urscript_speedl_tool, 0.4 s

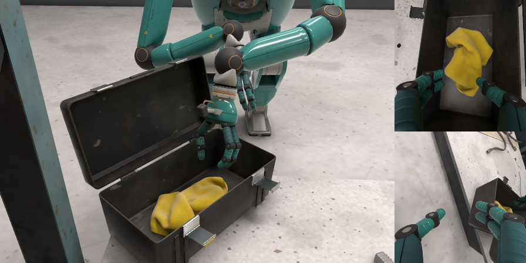R 157 515 989, 23 77 -60, -32 -52 -79, 57, tips 0 -37 145, 12 37 146, -12 37 147. L 35 530 740, -17 91 -39, -71 16 68, 58, tips 0 38 145, 12 -37 146, -12 -37 147. Camera 846, 0 52 85, 100 1 0

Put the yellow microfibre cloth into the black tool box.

speedl(in_tool([0.000, 0.000, 0.000, 0.00, 0.00, 0.00]), a=5) # right
rq_move(141) # right
set_thumb([0.000, 0.000, 0.000]) # right
set_index([0.000, 0.000, 0.000]) # right
set_middle([0.000, 0.000, 0.000]) # right
speedl(in_tool([-0.021, 0.000, -0.227, 0.00, 0.00, 0.00]), a=5) # left
rq_move(144) # left
set_thumb([0.000, 0.000, 0.000]) # left
set_index([0.000, 0.003, 0.000]) # left
set_middle([0.000, 0.000, 0.000]) # left
